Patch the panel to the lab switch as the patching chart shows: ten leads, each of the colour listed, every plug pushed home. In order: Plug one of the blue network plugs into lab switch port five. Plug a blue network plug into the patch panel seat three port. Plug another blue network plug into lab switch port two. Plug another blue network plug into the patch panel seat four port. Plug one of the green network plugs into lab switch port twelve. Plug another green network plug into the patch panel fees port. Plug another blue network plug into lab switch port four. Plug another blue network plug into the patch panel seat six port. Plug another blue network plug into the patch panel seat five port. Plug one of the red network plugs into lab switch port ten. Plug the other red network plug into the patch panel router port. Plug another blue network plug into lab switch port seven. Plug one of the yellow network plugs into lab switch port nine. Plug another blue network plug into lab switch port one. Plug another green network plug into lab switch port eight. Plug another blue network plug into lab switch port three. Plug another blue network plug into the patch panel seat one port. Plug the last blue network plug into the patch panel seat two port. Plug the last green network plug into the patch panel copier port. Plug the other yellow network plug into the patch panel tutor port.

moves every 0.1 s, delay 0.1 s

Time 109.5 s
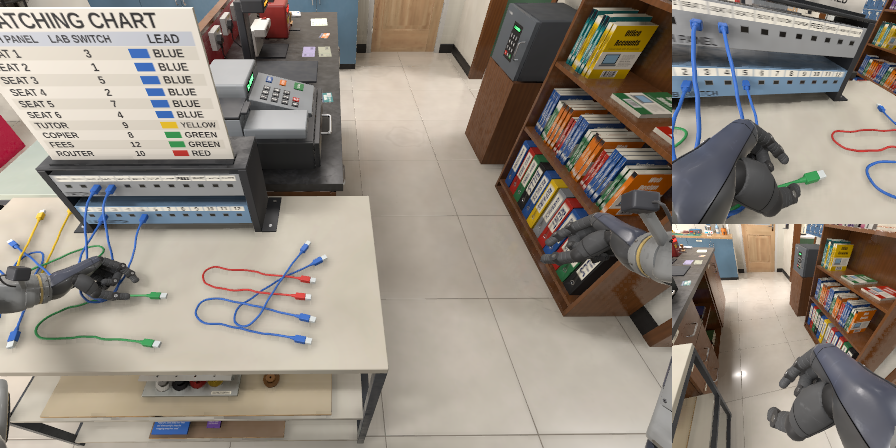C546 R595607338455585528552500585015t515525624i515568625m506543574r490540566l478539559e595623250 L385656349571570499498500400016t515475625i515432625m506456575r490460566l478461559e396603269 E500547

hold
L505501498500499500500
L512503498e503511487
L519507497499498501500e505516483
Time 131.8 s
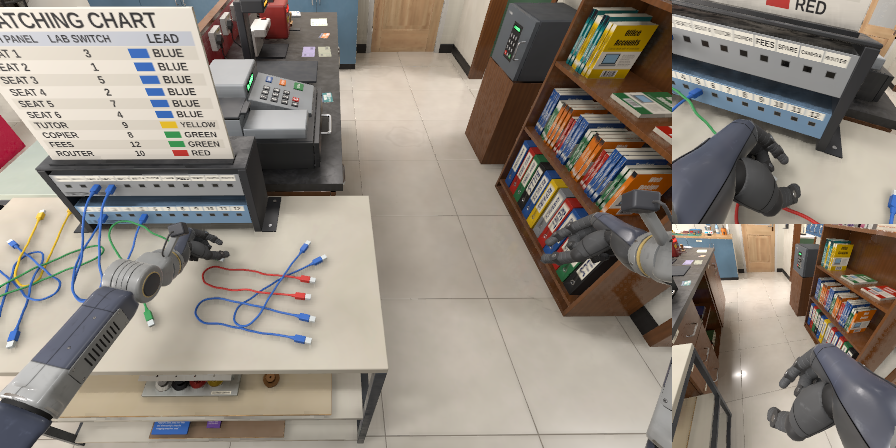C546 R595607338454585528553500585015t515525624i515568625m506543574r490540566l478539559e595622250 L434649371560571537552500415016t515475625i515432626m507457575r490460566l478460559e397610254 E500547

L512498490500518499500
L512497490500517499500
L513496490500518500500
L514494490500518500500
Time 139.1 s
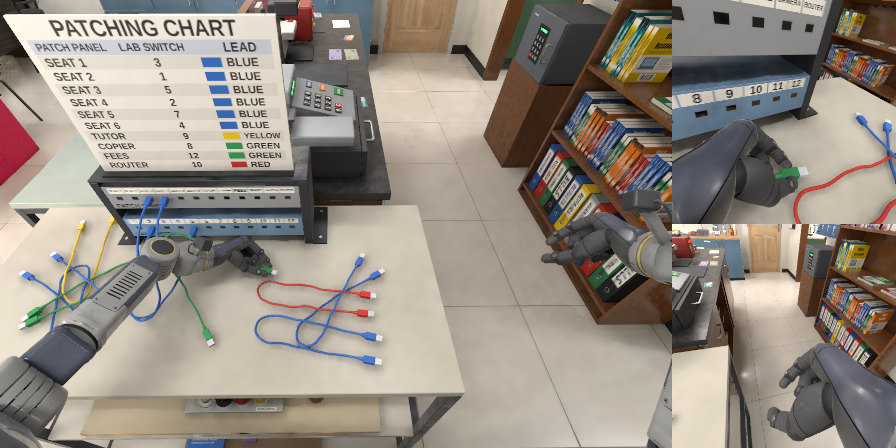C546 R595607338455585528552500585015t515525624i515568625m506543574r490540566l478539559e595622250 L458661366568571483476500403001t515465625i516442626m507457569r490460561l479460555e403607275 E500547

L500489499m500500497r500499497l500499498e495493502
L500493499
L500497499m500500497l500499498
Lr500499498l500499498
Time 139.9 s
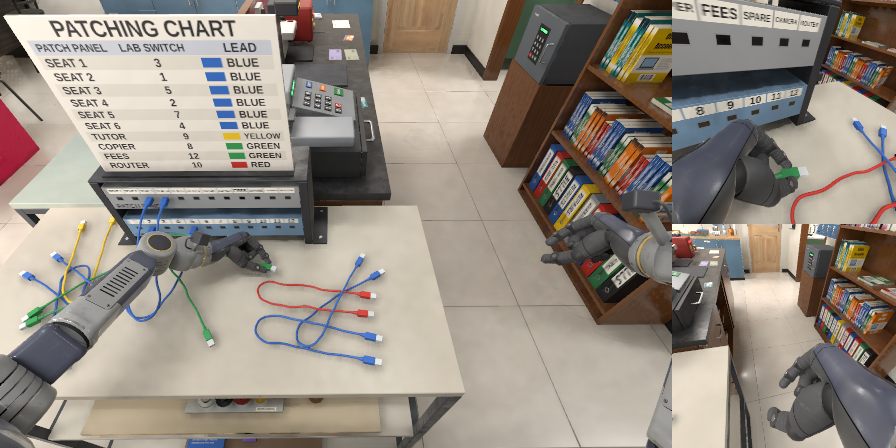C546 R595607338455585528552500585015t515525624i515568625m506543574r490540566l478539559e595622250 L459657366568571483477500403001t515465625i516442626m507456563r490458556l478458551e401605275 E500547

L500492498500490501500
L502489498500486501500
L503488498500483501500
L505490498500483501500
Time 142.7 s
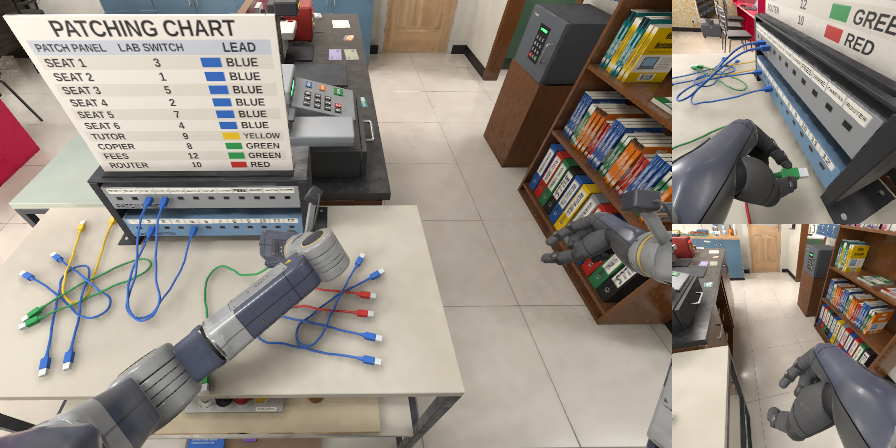C546 R595607338455585528553500585015t515525624i515568625m506543574r490540566l478539559e594622250 L474641372508575566600495493002t514465625i517441627m507455562r490457555l478458551e440620285 E500547

L500514516499490500500t504481493i503520492e516486518
L499510513500494499500t504478492i503523491e511490512
L499505508t504475490i503526488
L499501503500500500500t504478492i501524490
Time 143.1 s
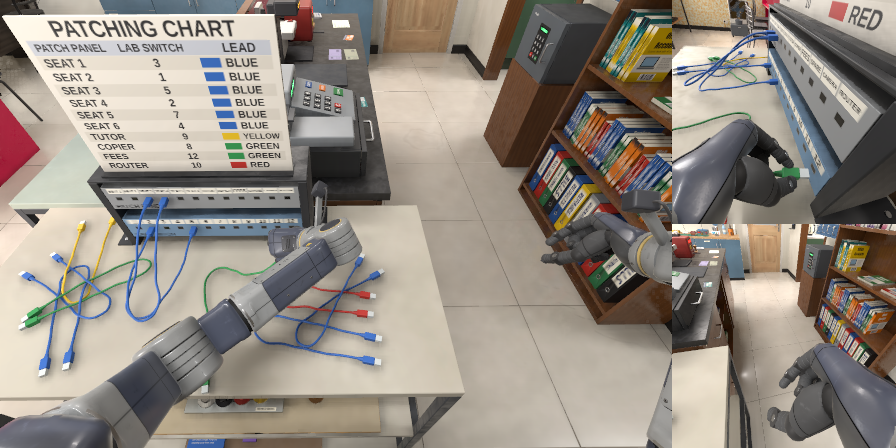C546 R595607338455585528553500585015t515525624i515568625m506543574r490540566l478539559e594622250 L474647379499575566600495507001t514464625i519442627m507455562r490457555l478458551e447614293 E500547

Lt504484495i500517493
Lt505484495
hold
Li502517494
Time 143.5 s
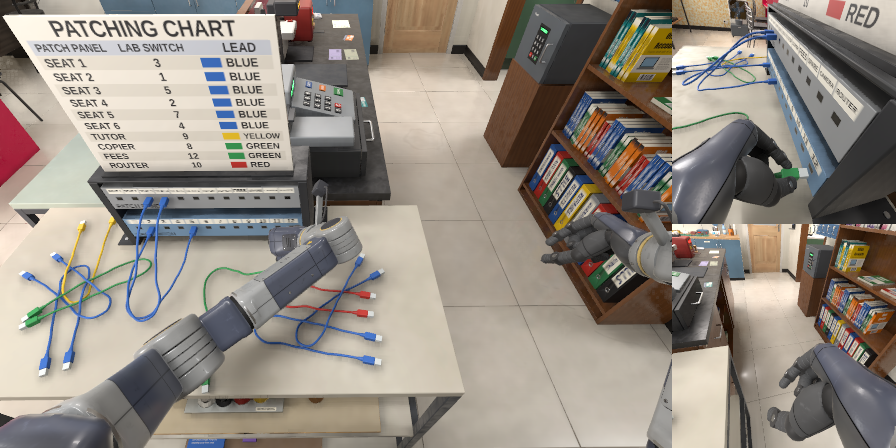C546 R595607338454585528552500585015t515525624i515568625m506543574r490540566l478539559e594622250 L474647379499575566600495507002t514465625i516442626m507455562r490457555l478458551e447614294 E500547

hold
hold
hold
hold
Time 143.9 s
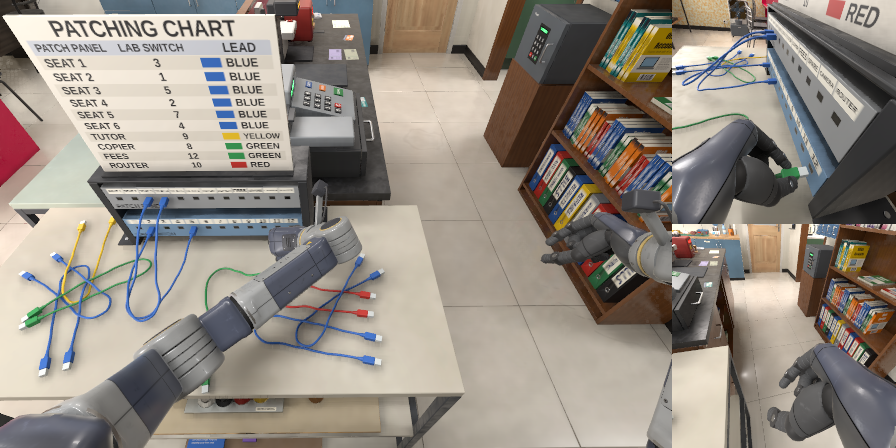C546 R595607338454585528552500585015t515525624i515568625m506543574r490540566l478539559e594622250 L474647379499576566600495507002t515465625i516442626m507455562r490457555l478458551e447614294 E500547

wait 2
L499499500502499501500t502484495
L499499500504498503500
L499499501
L499500501501499501500
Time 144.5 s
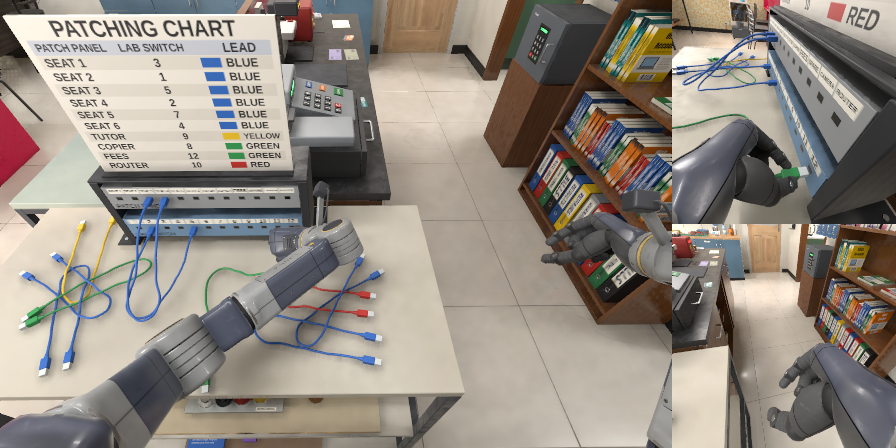C546 R595607338455585528552500585015t515525624i515568625m506543574r490540566l478539559e594622250 L474647380497574568600497508002t515465625i516442626m507455562r490457555l478458551e448614294 E500547

hold
hold
hold
Lt501483495
hold
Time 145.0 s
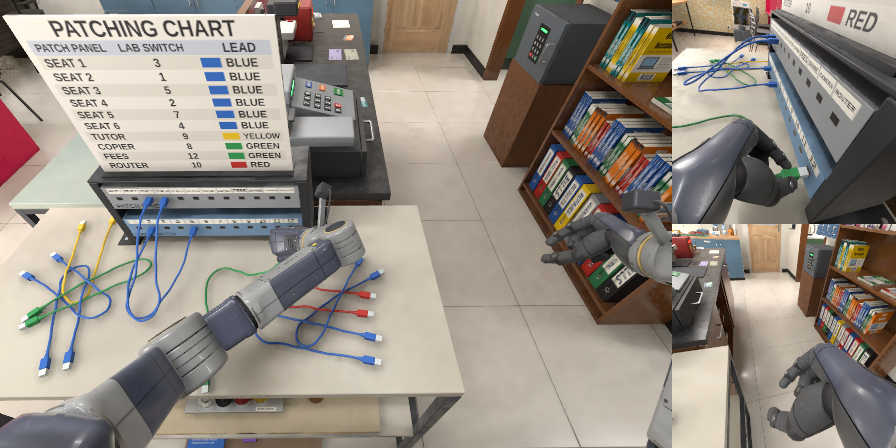C546 R595607338454585528552500585015t515525624i515568625m506543574r490540566l478539559e594622250 L474647380495573568600498509002t515465625i516442626m507455562r490457555l478458551e449613294 E500547

L499499499
L498498500
L498498501
L499499502
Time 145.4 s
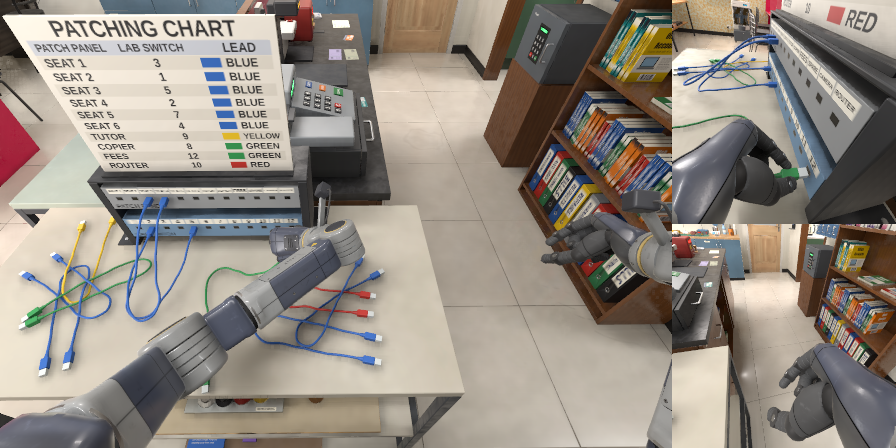C546 R595607338454585528552500585015t515525624i515568625m506543574r490540566l478539559e594622250 L474647380495573568600498509002t513465625i516442626m507455562r490457555l478458551e449613294 E500547

L499500502
hold
L499499500
hold
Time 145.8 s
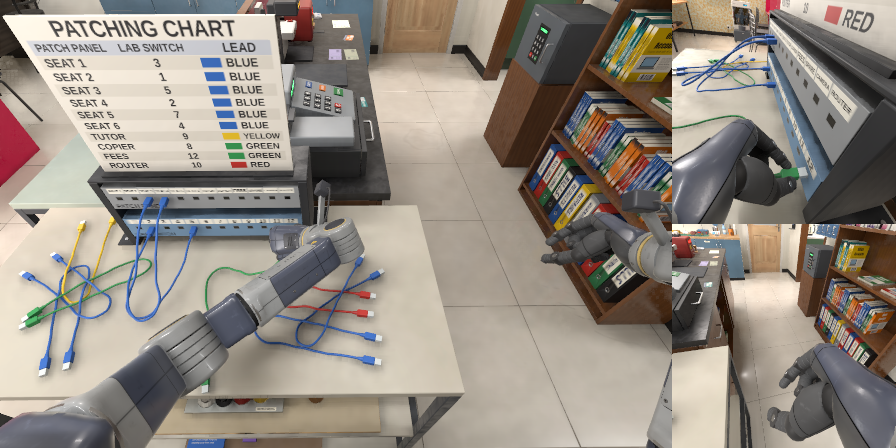C546 R595607338454585528552500585015t515525624i515568625m506543574r490540566l478539559e594622250 L474647381495573568600498509002t513465625i516442626m507455562r490457555l478458551e449613295 E500547

hold
hold
L500499500500497499500
L502499501500495498500
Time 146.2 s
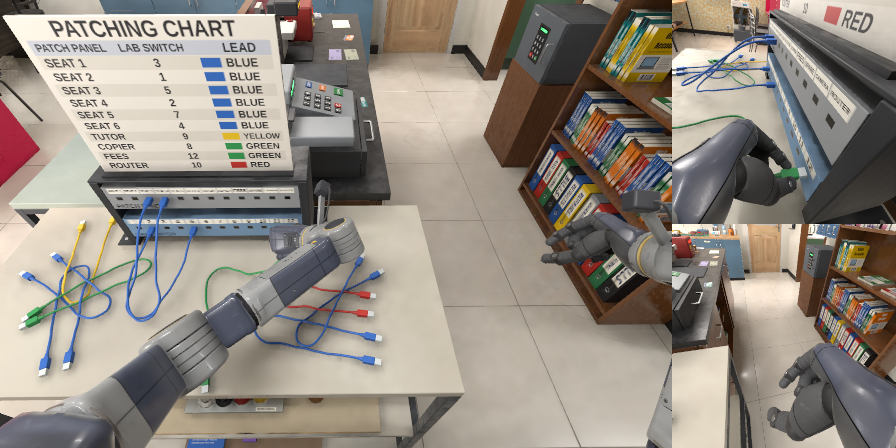C546 R595607338454585528552500585015t515525624i515568625m506543574r490540566l478539559e594622250 L474647382495573568599497510002t513465625i516442626m507455562r490457555l478458551e449613295 E500547

L502499502
L501500502500499499500
L500499502t503482493i504521492
Lt503479492i504524490
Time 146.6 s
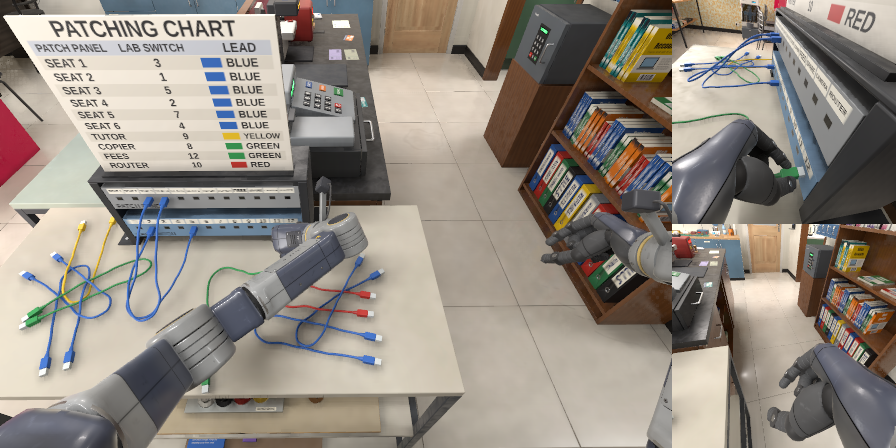C546 R595607338454585528552500585015t515525624i515568625m506543574r490540566l478539559e594622250 L475647382493573568599496514002t513464625i516441627m507455562r490457555l478458551e452611297 E500547

L500499501500500500500t503476490i504527488
Lt503474489i503529486
Lt503472488i502532484
Lt505467483i505537479
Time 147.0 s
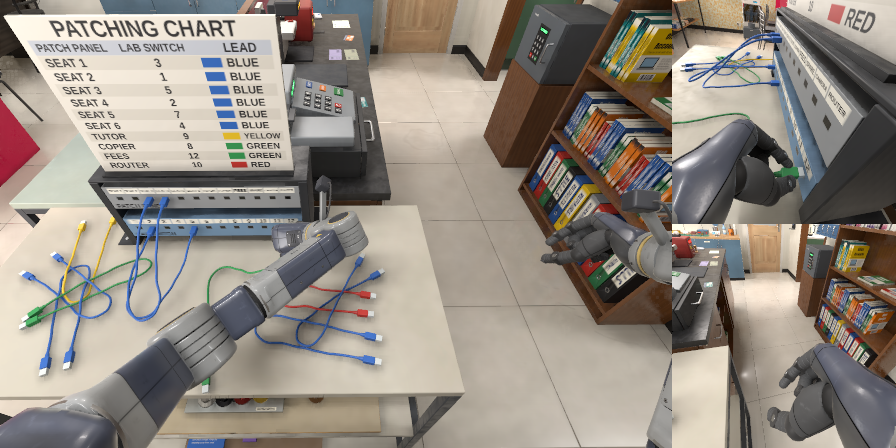C546 R595607338455585528552500585015t515525624i515568625m506543574r490540566l478539559e594622250 L475647383493573567599496515000t513463625i517441627m507455562r490457555l478458551e452611297 E500547

L502499502t507461479i508542474
L503499505t508460478i509543473
L503499508
L502500510
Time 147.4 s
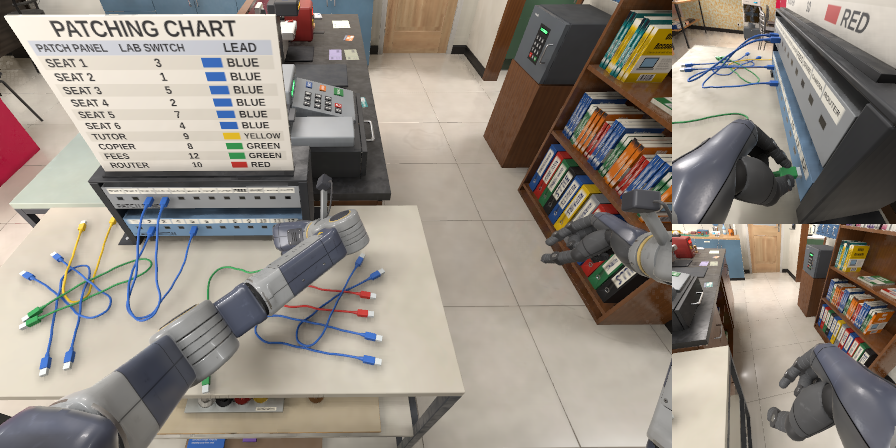C546 R595607338455585528552500585015t515525624i515568625m506543574r490540566l478539559e595622250 L475646384493574567599496515000t512461624i516440627m507455562r490457555l478458551e453610298 E500547

Lt509463480
L501500504
L500500499
L498500495
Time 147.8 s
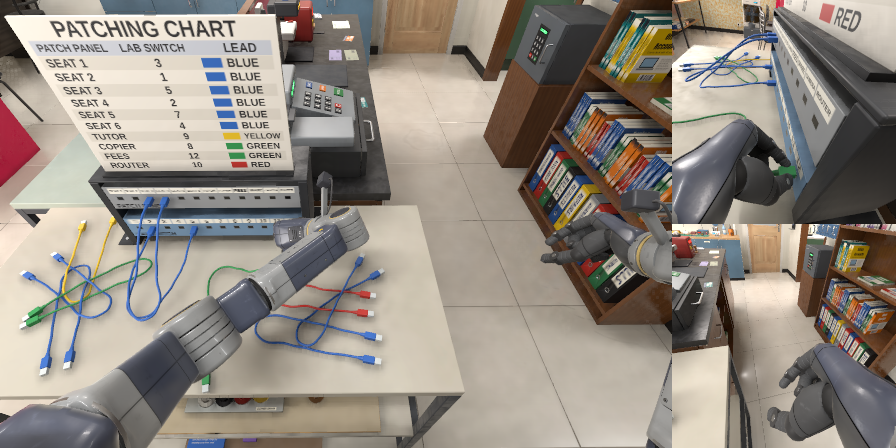C546 R595607339455585528552500585015t515525624i515568625m506543574r490540566l478539559e594622251 L475646386493574567599496515000t511460623i515439627m507455562r490457555l478458551e454609299 E500547

L498500494
Lt508467482i509544474
Lt507466481i509545473
Lt508464480i510546472
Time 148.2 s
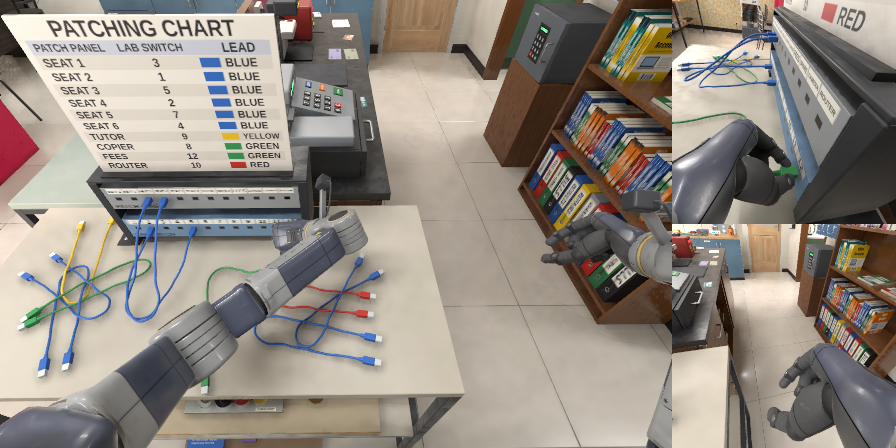C546 R595607338454585528552500585015t515525624i515568625m506543574r490540566l478539559e594622250 L474647384493573568599496515000t513461624i516439627m507455562r490457555l478458551e452610297 E500547

Lt506471486i507537481
Lt502490497i502513496
Lt500501500i500499500
Lt500501500i500497500
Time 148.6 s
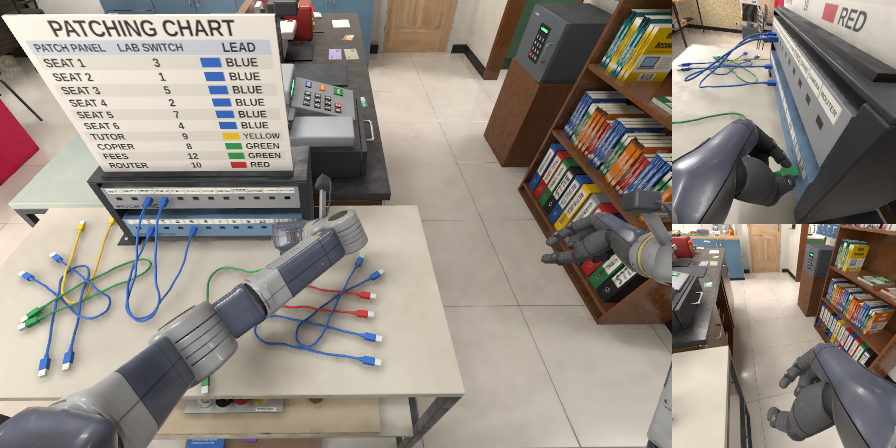C546 R595607338454585528552500585015t515525624i515568625m506543574r490540566l478539559e594622250 L474647384493573568599496514001t513463624i516440627m507455562r490457555l478458551e452610297 E500547

Lt499502499i499496499
Lt500503499i500496499
Lt501509500i499494499m500501505r500502504l501502503
Lt501507501i499497500m500502507l500501502
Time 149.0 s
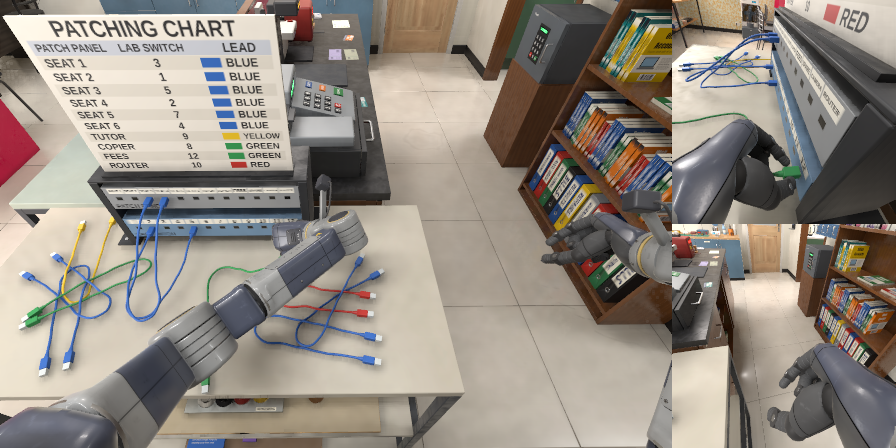C546 R595607338454585528552500585015t515525624i515568625m506543574r490540566l478539559e594622250 L475646384493573568599496514006t513466624i516435626m507455563r490457556l478458551e452611297 E500547

Li499500500m500502507r500502507l501502505
Lt501501500m499501506r500500504l500501503
Lm499500505r500500502
Lm500500502r500500502l500500502
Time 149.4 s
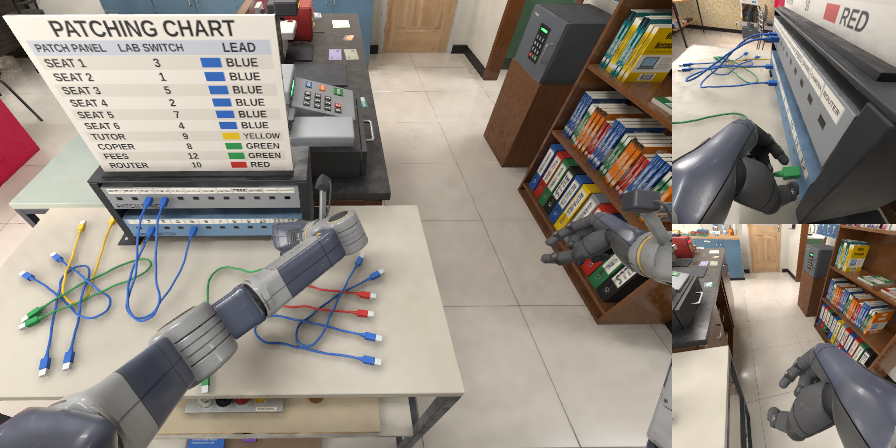C546 R595607338454585528552500585015t515525624i515568625m506543574r490540566l478539559e594622250 L474647384493573568599496514012t514472624i515433626m506457571r490459562l478460556e452611297 E500547

L499498499m500499502
L499496497r500500502
L498492493500501500500r500500502l500500502
L497485487500503500500
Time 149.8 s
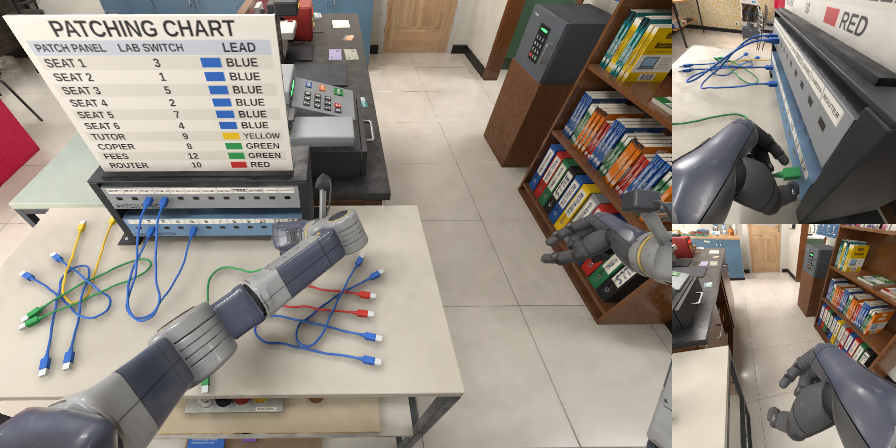C546 R595607338454585528552500585015t515525624i515568625m506543574r490540566l478539559e594622250 L475645383494573568599496514012t515472624i515433626m506456574r490459564l478460558e452611297 E500547

L497478483500505500500
L497477483500510500500r500501501l501500501
L497479484500515500500t500501500e475509487
L496483486501517500500
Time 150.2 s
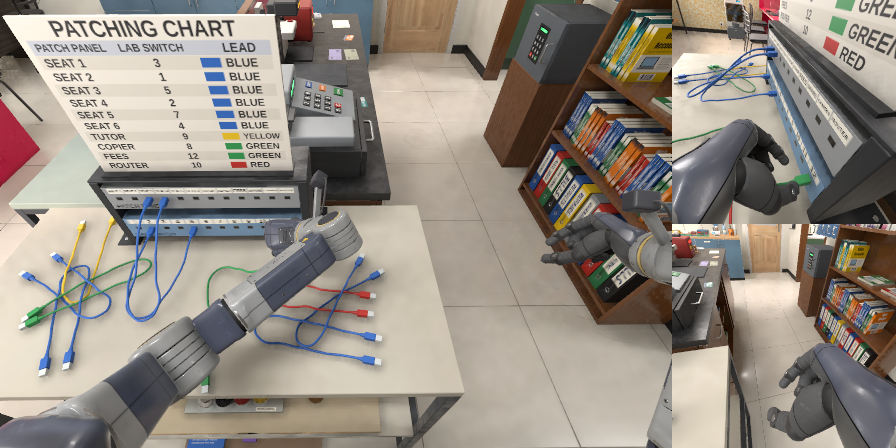C546 R595607338454585528552500585015t515525624i515568625m506543574r490540566l478539559e594622250 L474637376502574568600496502012t515472624i515433626m506456574r490460566l479461559e446614293 E500547

L496488487501518500500t500501500
L496493487500518501500
L496497488500518501500t500501500i500499499
L496501488501519500500e479512472
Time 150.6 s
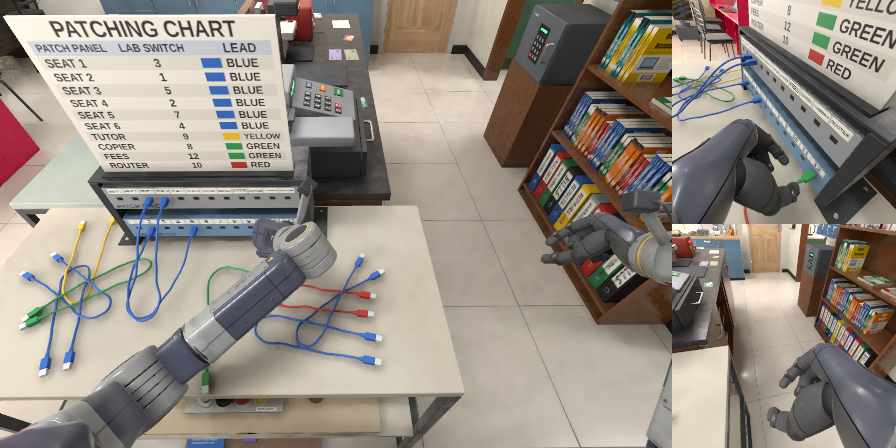C546 R595607338454585528552500585015t515525624i515568625m506543574r490540566l478539559e594622250 L474632371519574565597497475013t515473624i515433626m506456574r490460566l479461560e435620284 E500547

L495503488501519499500t500502500
L495503489500519500500i500499500
L496503489500519500500
L495503489501518500500
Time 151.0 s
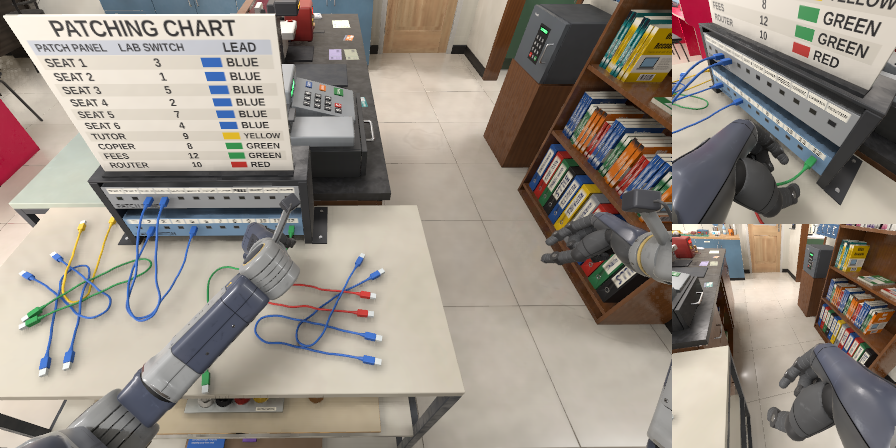C546 R595607338454585528552500585015t515525624i515568625m506543574r490540566l478539559e595622250 L473633366537573557585497448016t514475624i515433625m506456574r490460566l479461560e427625271 E500547

L495503490501518500500e490505472
L496502489500519500500e488501476
L496502489500519500500e487500478
L496502489501519499500e484497482
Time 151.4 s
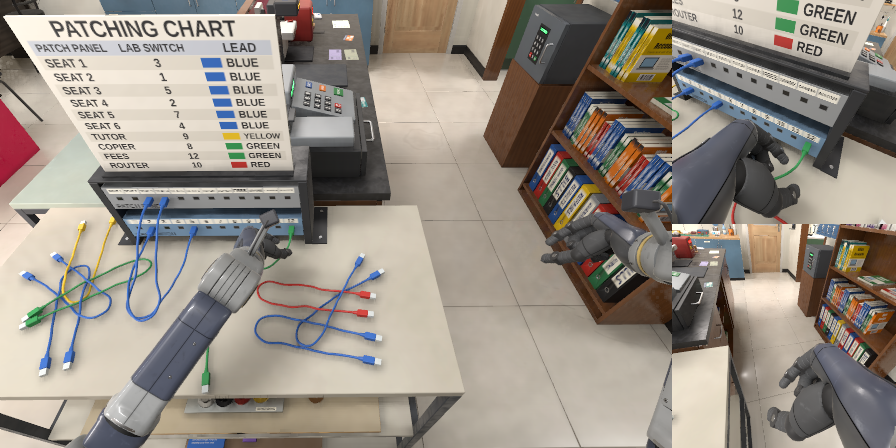C546 R595607338454585528552500585015t515525624i515568625m506543574r490540566l478539559e594622250 L472635361552573545567497426016t514475624i515432625m506456574r490460566l479461560e423627258 E500547

L495502489501519499500
L495503489500518500500
L496503490500517501500
L498501494500511500500
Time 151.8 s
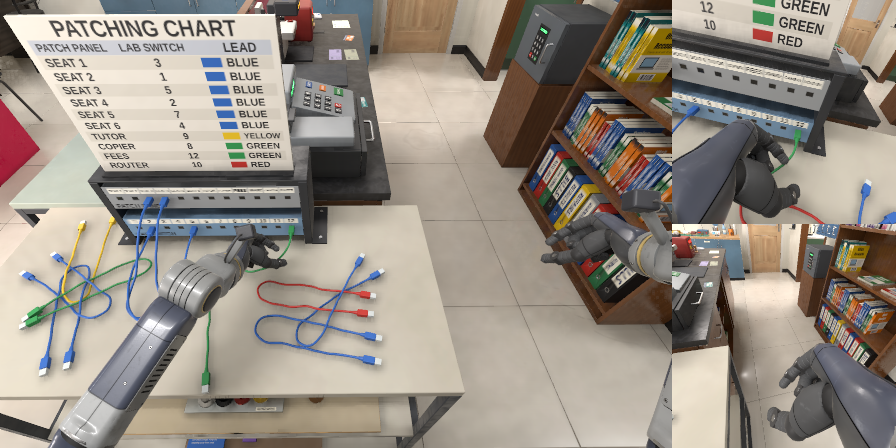C546 R595607338454585528552500585015t515525624i515568625m506543574r490540566l478539559e595622250 L471636356563572529545498411016t514475624i515432625m506456574r490460566l479461560e415625252 E500547

L499500497
hold
hold
L499501495500508500500
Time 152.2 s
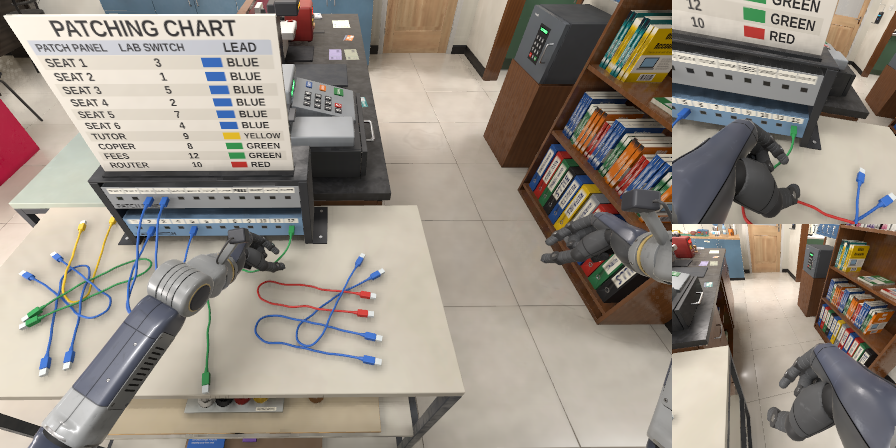C546 R595607338455585528552500585015t515525624i515568625m506543574r490540566l478539559e595622250 L471636355564572525539498408016t514475624i515432625m506456574r490460566l479461560e411622251 E500547

L498502491500516500500e469476505
L496503490500519500500
L496503490500519500500
L496503490500519499500
